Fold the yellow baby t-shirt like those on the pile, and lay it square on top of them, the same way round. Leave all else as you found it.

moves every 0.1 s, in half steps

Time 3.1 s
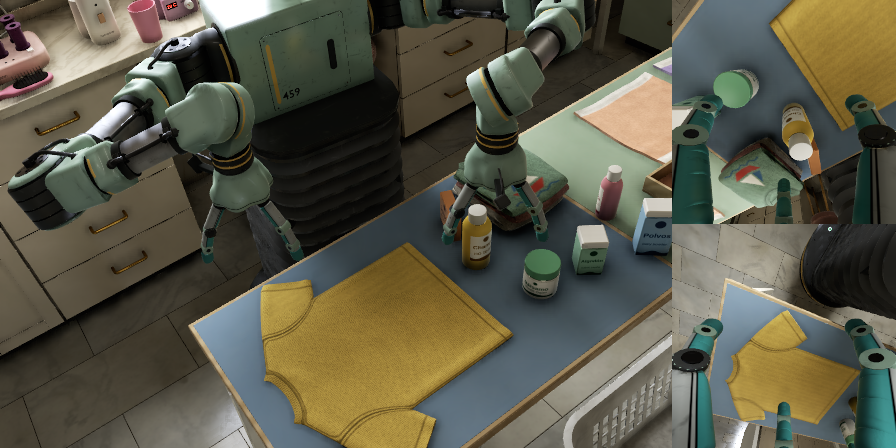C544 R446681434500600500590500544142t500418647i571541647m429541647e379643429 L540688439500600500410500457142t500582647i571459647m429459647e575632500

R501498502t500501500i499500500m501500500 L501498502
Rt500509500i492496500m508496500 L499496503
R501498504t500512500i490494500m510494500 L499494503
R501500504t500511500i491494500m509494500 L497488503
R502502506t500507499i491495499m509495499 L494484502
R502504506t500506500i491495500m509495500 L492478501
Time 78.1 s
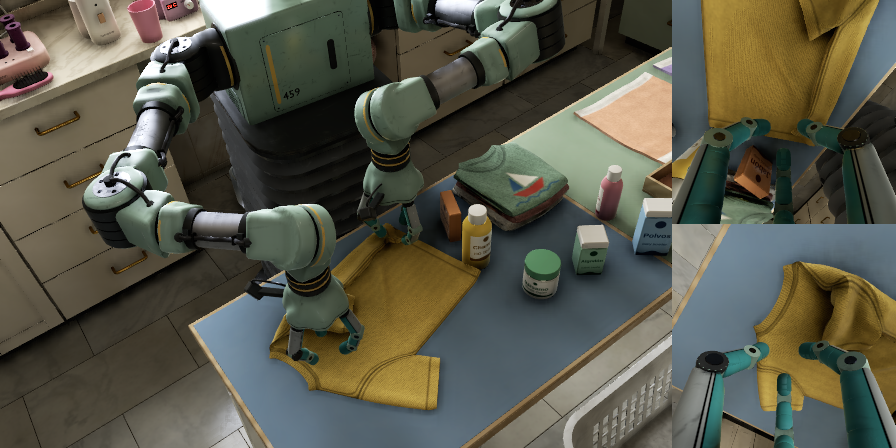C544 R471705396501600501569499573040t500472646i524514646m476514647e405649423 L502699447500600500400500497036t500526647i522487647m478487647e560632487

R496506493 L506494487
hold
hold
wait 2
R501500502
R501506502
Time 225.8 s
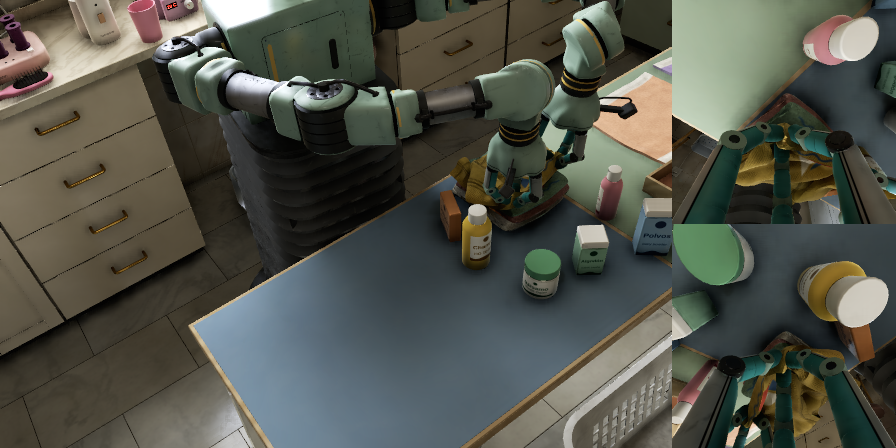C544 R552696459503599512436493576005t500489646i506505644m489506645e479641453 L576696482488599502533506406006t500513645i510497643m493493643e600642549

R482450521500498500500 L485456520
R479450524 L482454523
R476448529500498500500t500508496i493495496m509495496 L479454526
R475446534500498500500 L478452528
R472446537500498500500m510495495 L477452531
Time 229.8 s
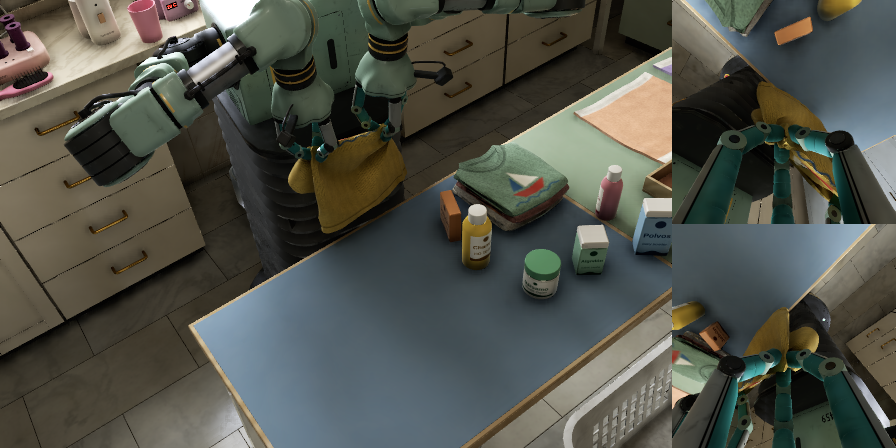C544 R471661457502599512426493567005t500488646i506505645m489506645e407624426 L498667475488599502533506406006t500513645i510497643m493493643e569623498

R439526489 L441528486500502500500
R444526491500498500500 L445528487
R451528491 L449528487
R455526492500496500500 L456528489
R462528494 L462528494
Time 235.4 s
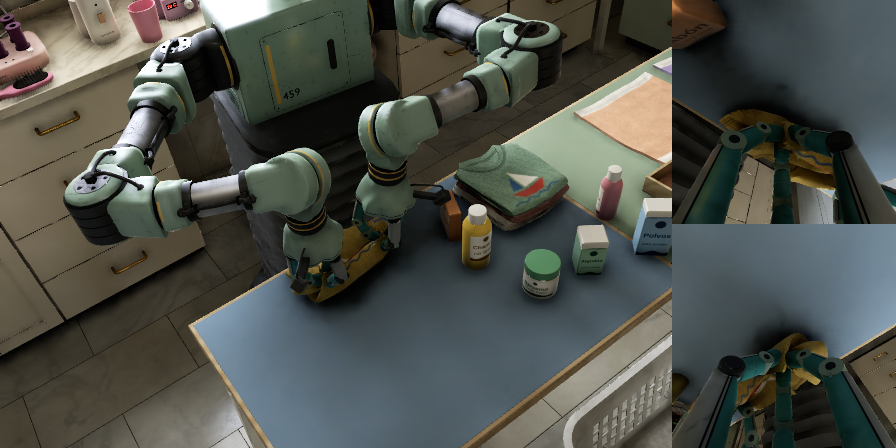C544 R471702426503599512424494565005t500488646i506505645m489505645e399647423 L495704447488599502532506405006t500513645i510497643m493493643e560644485

R516530480 L512524485
R515530480 L512526485
R514530485 L510524486
R510532486 L509526489
R509530489 L507524489
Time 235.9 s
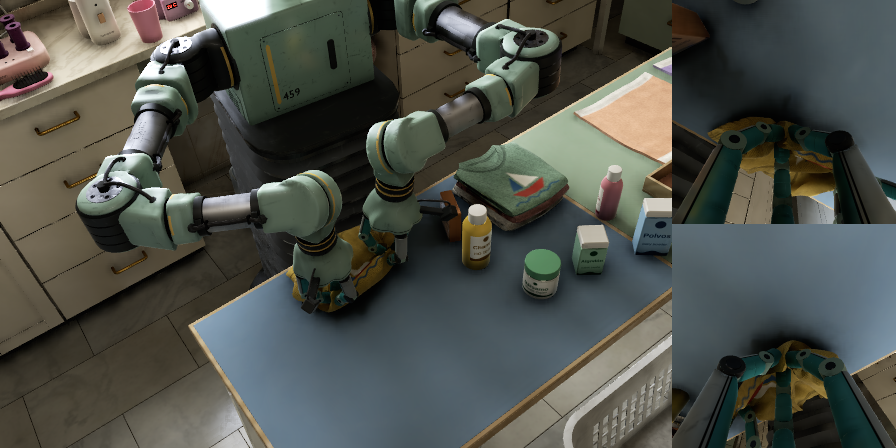C544 R474709422503599512424494565005t500488646i506505645m489505645e402651423 L498710443488599503532506405006t500513645i510497643m493493643e560647485

R508528491 L508522491
R508524493 L506518494
R507522496 L505516496
R505516496 L503512497
R504512499 L502510499
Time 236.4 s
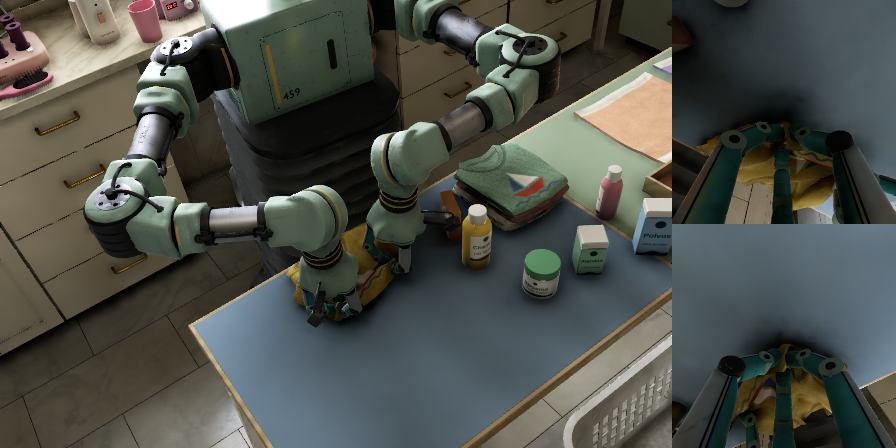C544 R475714420503599512424494565005t500488646i506505645m489505645e403654423 L499714442488599502532506405006t500513645i510497643m493493643e560650485

hold
L501502502
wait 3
R500498500i494495496m509496495 L503498501t500485492i483507490m515512489
Rt500504498i499498499m505498498 L503496503t500492496i490503496m507507495
R499498498t500495500i507503501m497503500 L505496503t500502500i502496501m496501501
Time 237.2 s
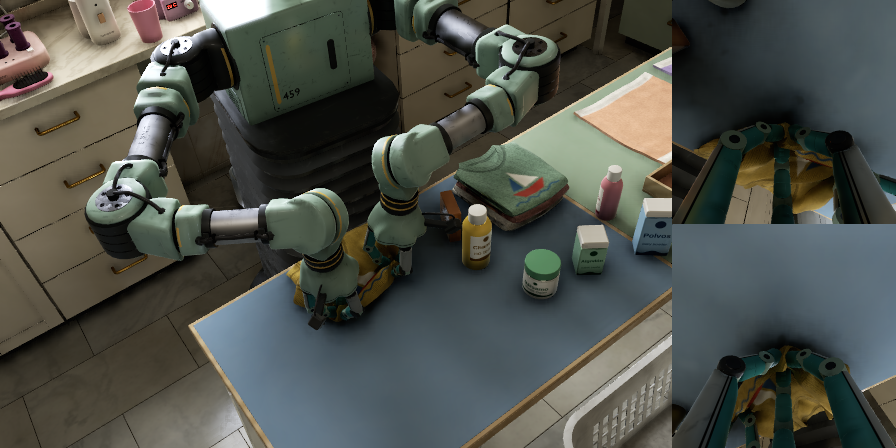C544 R475715420503599512424494565006t500488646i507505645m489506646e404655423 L499714441488599502532506405007t500513645i510497644m492493644e560651485

R499496498i508504502m496503501 L505496503t500507501i507493503m490497503
R499496498t500489500i514507502m490506501 L504496501t500511501i511491503m487496503
R499496498t500494500i506503501m494503501 L504496501t500508501i508494502
R499496498t500492500i508504500m491505500 L504496501t500507500i508495501m492496501
R499496496m495503500 L507496502t500503500i504498500
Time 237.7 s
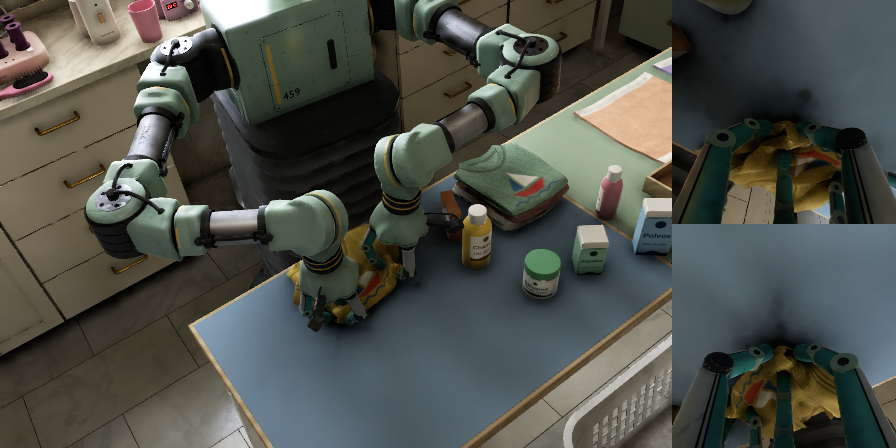C544 R475714419503599512424494565031t500476646i520511646m479512646e404654423 L500714441488599502532506406033t500525646i521488647m479488647e560650485

Rm497502500 Lm498499500
R499494498 L507496502
R500490500 L503492503
R500486500 L503486501
R501478502 L501476502
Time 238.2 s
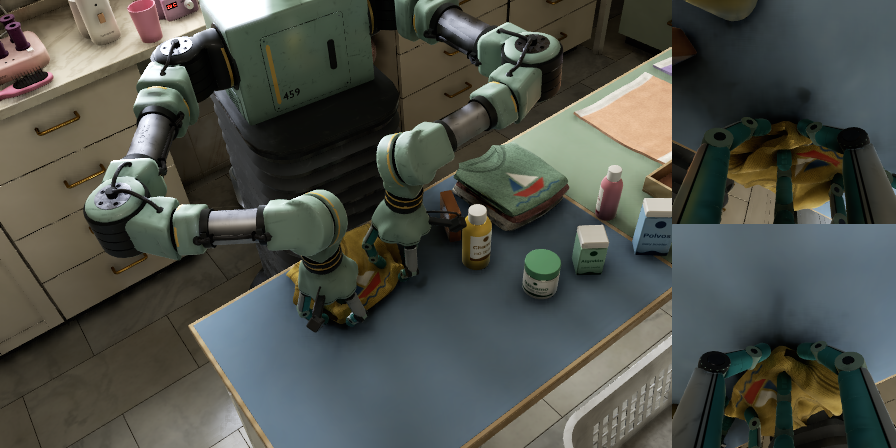C544 R475713418503599512424494565036t500474646i522513646m478513646e404654423 L501713441488599502532506406036t500526647i522487646m477487647e561650485

R501470502 L501468502
R501462502 L501460502
R499456503 L501456502
R499454504 L501454504
R499454504500496500500 L499452504500502500500
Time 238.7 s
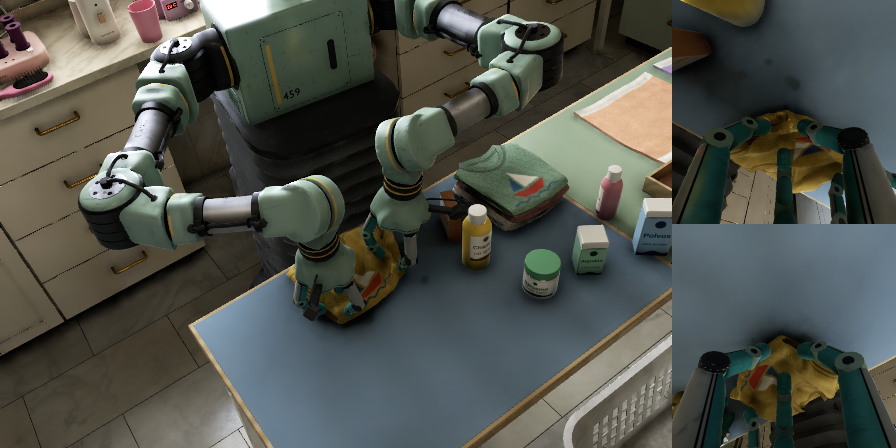C544 R475706418503599512424495565036t500474646i523513646m478513646e403650423 L501706441488599502532506406036t500526647i522487646m477487647e561645486

R499456504498490501500 L500452506499508498500
R497456505496484501500 L497454511499516496500
R491458509494482502500 L496454520498520494500
R483456512494480500500 L494454527496522495500
R474458517494480500500 L493456536496522495500
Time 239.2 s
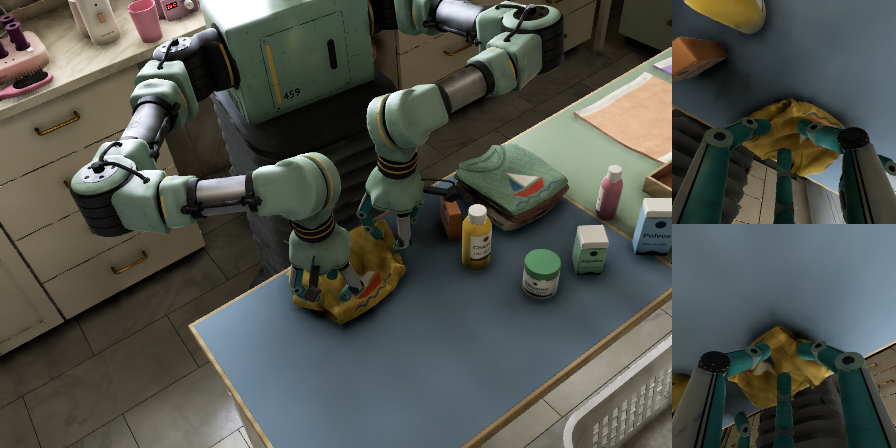C544 R473698419501600509418496557036t500474646i523513646m478513646e403643423 L500697444491600502522504402036t500526647i522487646m477487647e560638486

R469458521496478499500 L491460541497522497500
R466466524496478499500 L490470546499522496500
R467472526496478499500 L490480546499522496500
R467482528494478500500 L489488544498522494500
R469488527494480500500 L489494544498522494500
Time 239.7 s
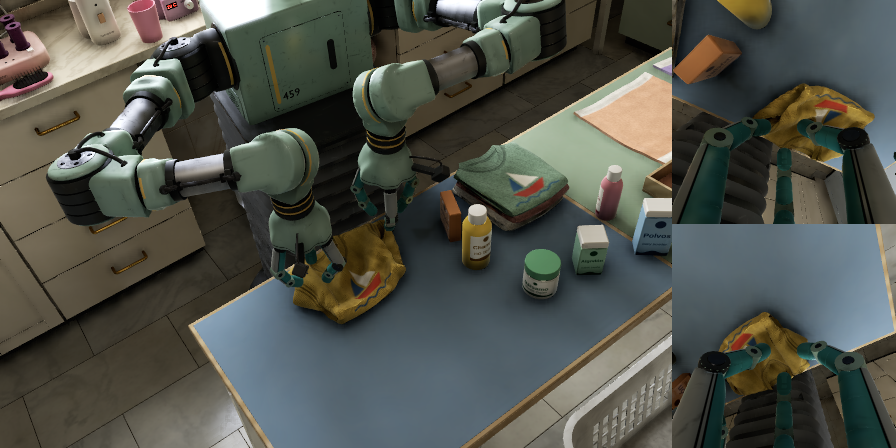C544 R466692423501600505410498544036t500474646i523513646m478513646e396639425 L498692452494600502507502400036t500526647i522487646m477487647e561632488

R470494529494480500500 L487498544498522494500
R470496531496480501500 L488498546498522494500
R472496535496478501500 L487498549498522494500
R472496537496480501500 L487498549499520496500
R473496534496482499500 L488498546499518496500
